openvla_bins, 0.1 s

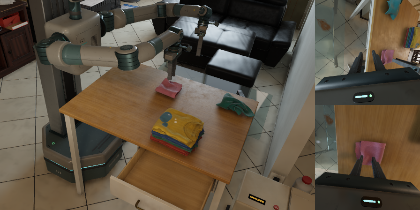R 79 -167 1632, -5 77 64, -46 55 -70, 33. L 257 -321 1790, -15 98 12, -10 10 -99, 36. Base. Camera 1728, 7 -78 -62

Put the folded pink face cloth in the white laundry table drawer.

125 133 124 133 129 127 81 128 128 128 128 128 128 72 128 128 128
